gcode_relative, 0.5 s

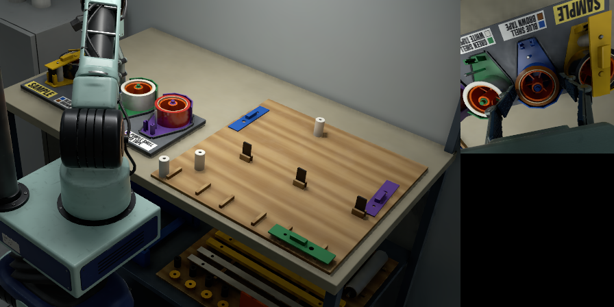R 500 475 63, -1 0 -100, 0 100 0, 103. Base. Camera -630 -768 954, 67 47 -57, 61 -79 7

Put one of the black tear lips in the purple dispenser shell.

G91 G1 X0.4 Y-0.9 Z16.3 A0.0 B0.0 C0.0 S104.2
